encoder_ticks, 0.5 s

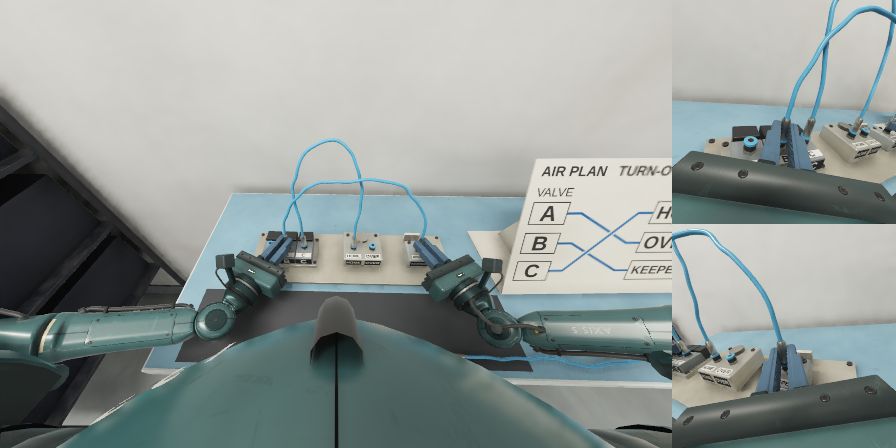R joints 61 67 -120 122 -71 -58 -48, 426 -202 71, 91 41 -5, 41 -91 0, 10. L joints 40 57 -94 122 115 52 115, 431 123 72, 90 -44 -4, -44 -90 0, 10. Torso joints 421. Base. Head 0 48. Camera 108 0 497, 67 0 -74, 0 -100 0
2747,2814,678,3441,1236,1391,1507,10,2503,2697,976,3440,3361,2641,3357,10,421,0,0,2048,2049,2594

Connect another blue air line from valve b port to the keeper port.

2751,2830,679,3457,1239,1397,1500,0,2502,2696,974,3437,3364,2640,3356,0,421,0,0,2048,2049,2594
